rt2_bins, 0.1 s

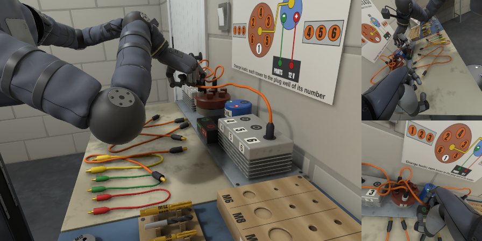R 530 -30 141, 12 25 -96, 94 -35 3, 16, tips 17 27 107, 17 72 108, 6 43 74, -10 40 66, -21 39 59. L 393 245 142, -17 -6 -98, -34 94 0, 11, tips 18 -28 106, 17 -66 108, 6 -43 74, -10 -40 67, -21 -39 59. Base. Camera 372 -721 321, 18 91 -37, 98 -21 -6

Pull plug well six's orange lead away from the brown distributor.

0 128 127 134 128 128 128 221 128 128 128 128 127 128 128 128 128 128 128 128 128 128 128 128 128 128 128 128 128 225 128 128 128 128 128 128 128 128 128 128 128 128 128 128 128 128 128 128
